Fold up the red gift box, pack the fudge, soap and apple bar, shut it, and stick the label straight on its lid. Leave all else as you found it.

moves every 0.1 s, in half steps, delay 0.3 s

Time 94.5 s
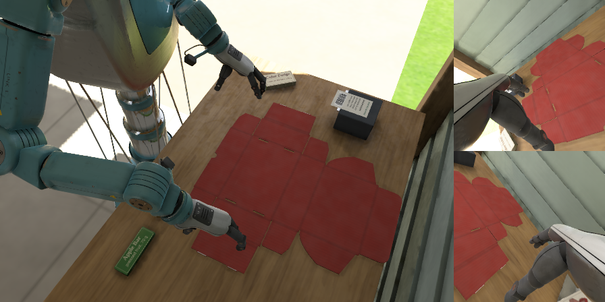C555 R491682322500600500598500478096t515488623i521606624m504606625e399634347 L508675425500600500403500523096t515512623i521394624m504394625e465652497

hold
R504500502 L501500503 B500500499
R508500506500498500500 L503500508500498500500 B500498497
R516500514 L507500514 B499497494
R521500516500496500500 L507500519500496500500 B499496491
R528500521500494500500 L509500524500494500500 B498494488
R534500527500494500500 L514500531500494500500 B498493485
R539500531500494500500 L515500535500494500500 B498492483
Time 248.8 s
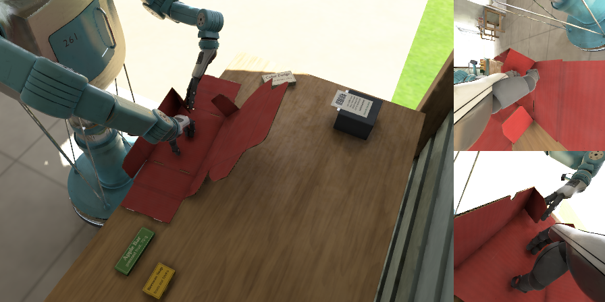C555 R465722415510599497537499593060t515509625i521585625m504584625e420617368 L489714464548581467572485568047t561416578i527357597m504350606e439684545

L497498545501490498500
L496496542501490498500
L496496542499490497500
L497496540499490497500
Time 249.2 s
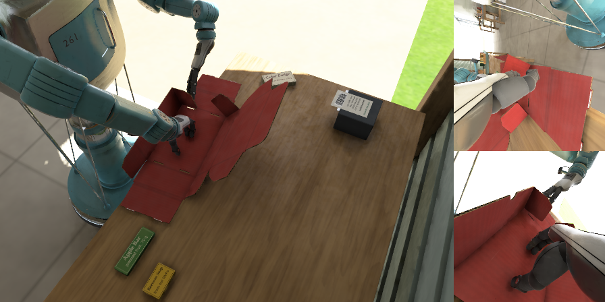C555 R466722415510599497537499593060t516509625i521585625m504584625e420617368 L489713474552580470566485574047t561416578i527357596m504350606e433682553

L499498526
hold
Rt501503499i500498500
hold
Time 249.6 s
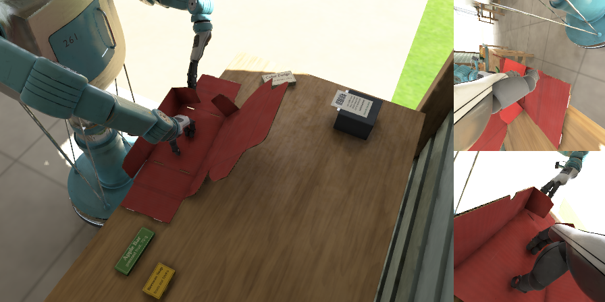C555 R466722415510599497537499593060t516509625i521585625m504584625e420617368 L488712483556579474560484579047t561416578i527357596m504350606e427680560

Rt501500499i501502500m500503500 L502496501502498501500
R496502500t501493500i501509500m500509500 L505472513512496503500e517494501
R492492503t501490501i501512500m500510500 L510448527519494507500
R489490510501504503500t500490501i501511500 L509442528523492508500
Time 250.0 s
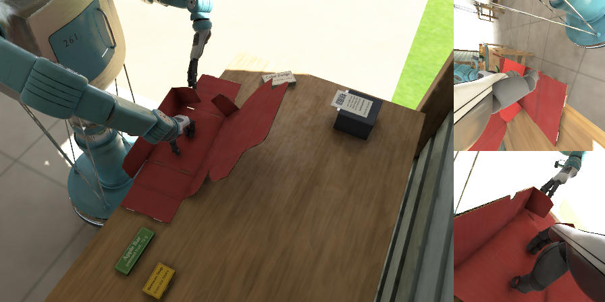C555 R465722415510599497537499593060t516509624i521585625m504584625e420617367 L488712484556579474559484579047t561416578i527357596m504350606e426679561

R485494517501510503500t499495500i500503500 L507448523522490510500
R475498526501516507500t499499500i499499500 L506456516518492513500
R463500533504522511500 L505464509515494516500
R463500533504516506500 L503472503510492516500
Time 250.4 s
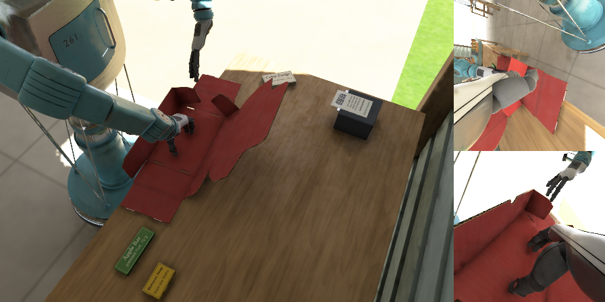C555 R464721416509600498538499592080t516500625i522596625m504594625e420616367 L490703489554583486556477579047t561416578i527357596m504350606e433676562

R465502528501506503500i500499500 L502478496506490516500
R470502522 L502480490504486515500
R472502518 L503482484503484517500
R474502514 L504482478502480519500
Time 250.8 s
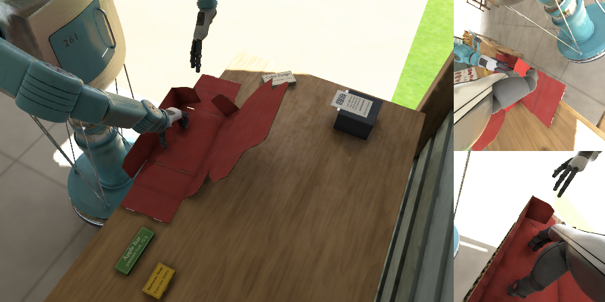C555 R457721422503600499550500587081t515499624i521595625m504594625e418617365 L490695492545589499554473580048t561416578i527357596m504350606e444672560

R477502511 L502484472501476518500e532490479
R479500512 L502488466499474517500e529490480
R482498511 L502490461497472516500e526494477
R483500508 L501494454497470516500e525496474
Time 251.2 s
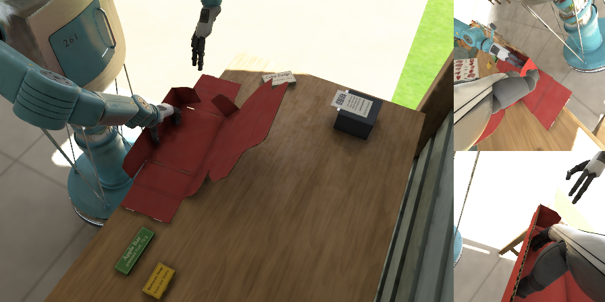C555 R451721426503600498550500587080t515499624i521594625m504594625e417619363 L490691489533594506547478585048t561416578i527357596m504350606e451672554

R487502505 L500498452497470516500e519502469
R492502503t501500500 L500500467495480511500
hold
hold
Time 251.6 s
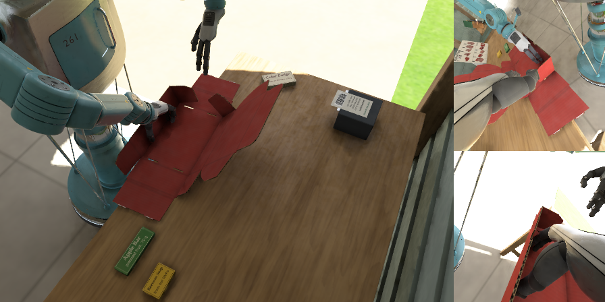C555 R446721429503600498550500587080t514499624i521594625m504594625e416621362 L490689481519598511531484594048t561416578i527357596m504350606e457670549

hold
R500500500t502500500
hold
L499498502
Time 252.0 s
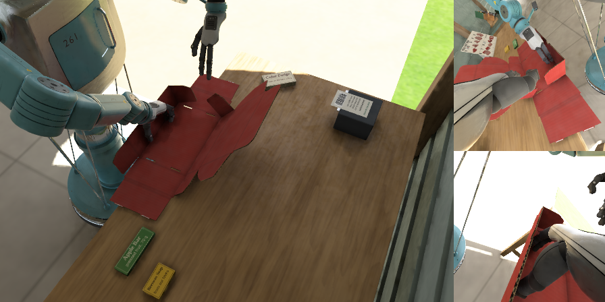C555 R445721429503600498550500587080t515499624i521594625m504594625e415622361 L490689477513599510523487597048t561416578i527357596m504350606e458671547

hold
hold
hold
Lt501501501i499501502
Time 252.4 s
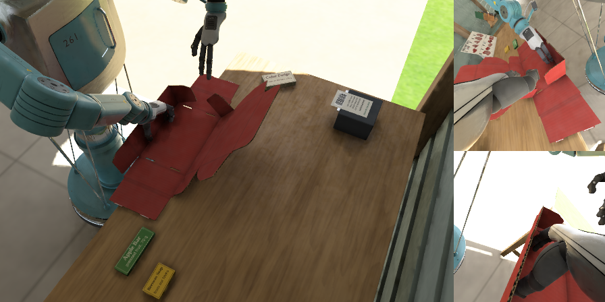C555 R445721429503600498550500587080t516499624i521594625m504594625e415621361 L490688477513599510523487596048t561416578i527357596m504350606e458671547

Rt500500499 Lt509515514i498509510m500506505
Lt504545535i496518517m500519514
Lt477575545i495532524m500530517
Rt499500500 Lt449580532i496525517m500535513
Lt449556513i498517510m500525506
Lt468529498i499510504m500514501
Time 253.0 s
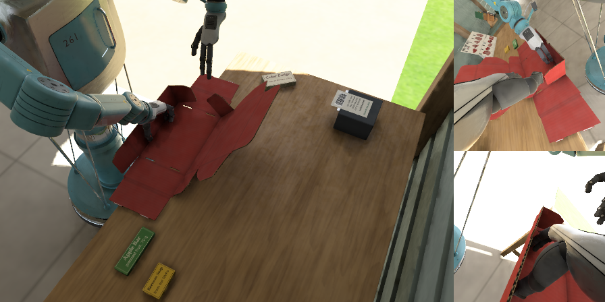C555 R445721429503600498550500587080t516500624i521594625m504594625e415622361 L490688477513599510523487596054t569430592i525365606m504357612e458671547

Rt500500501 Lt488511497m500505500
hold
hold
hold
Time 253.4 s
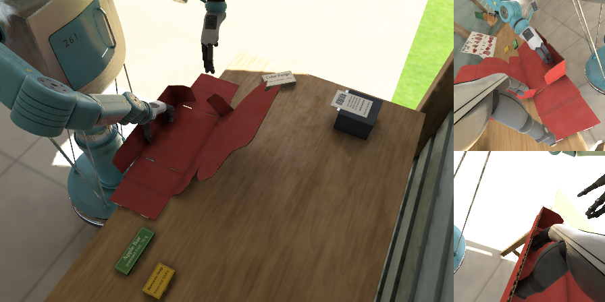C555 R445721429503600498550500587080t515500624i521594625m504594625e415622361 L490688477513599510523487596096t519507625i521391623m504392625e458671547

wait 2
R506486496500504500500 L489500495499508502500t500497501i500509501m500505500
R512468492499506497500 L480500491498516504500t500491501i500515501m500510500
R514458489497504497500 L478500485496516505500t500489501i500516501m500513500
R511452485497502497500 L481500480496512505500t500488500i500513500m500513500
